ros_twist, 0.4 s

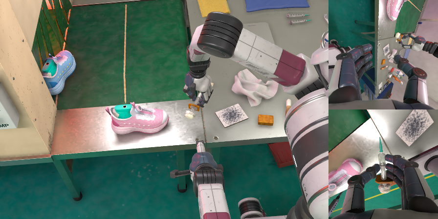R 374 -457 147, 0 0 -100, -89 45 0, 10, tips 0 -15 144, 23 12 146, 0 12 146, -23 12 146. L 402 -134 251, 1 -74 -68, 0 -68 74, 52, tips 0 35 145, 23 -34 147, 0 -34 147, -23 -34 147. Camera 483 502 1322, 2 -62 -79, -100 5 -6

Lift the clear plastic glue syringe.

right_twist: {linear: {x: -0.016, y: 0.039, z: 0.055}, angular: {x: -0.01, y: -0.01, z: 0.32}}
right_gripper: {position: 0.000}
right_thumb: {thumb_x: 0.000, thumb_y: 0.000, thumb_z: 0.000}
right_index: {index_x: 0.000, index_y: 0.000, index_z: 0.000}
right_middle: {middle_x: 0.000, middle_y: 0.000, middle_z: 0.000}
right_ring: {ring_x: 0.000, ring_y: 0.000, ring_z: 0.000}
left_twist: {linear: {x: -0.042, y: -0.085, z: -0.037}, angular: {x: -0.52, y: 0.00, z: -0.03}}
left_gripper: {position: 0.053}
left_thumb: {thumb_x: 0.000, thumb_y: 0.000, thumb_z: 0.000}
left_index: {index_x: 0.000, index_y: 0.000, index_z: 0.000}
left_middle: {middle_x: 0.000, middle_y: 0.000, middle_z: 0.000}
left_ring: {ring_x: 0.000, ring_y: 0.000, ring_z: 0.000}
